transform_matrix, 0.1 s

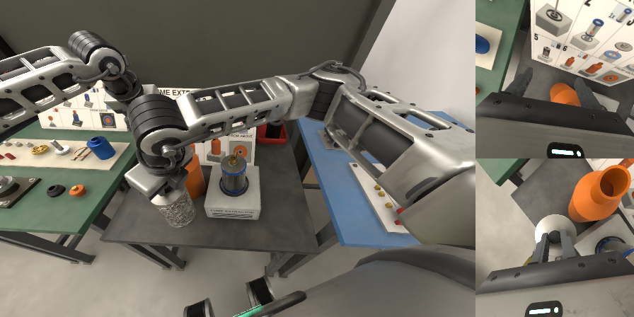R 365 75 205, 27 26 -93, 69 -73 0, 23. L 584 94 247, 41 -10 -91, -23 -97 0, 82. Base. Head -17 47. Camera 116 -24 517, 65 -21 -73, -30 -95 0
right matrix: 0.672 0.688 0.275 0.365 0.637 -0.726 0.261 0.075 0.379 -0.001 -0.925 0.205; gripper: 0.023
left matrix: 0.881 -0.233 0.412 0.584 -0.211 -0.973 -0.098 0.094 0.424 -0.001 -0.906 0.247; gripper: 0.082
base: 0.000 0.000 0.000
head: -0.303 0.814

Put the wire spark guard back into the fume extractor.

right matrix: 0.686 0.672 0.280 0.358 0.622 -0.740 0.254 0.067 0.378 0.000 -0.926 0.258; gripper: 0.000
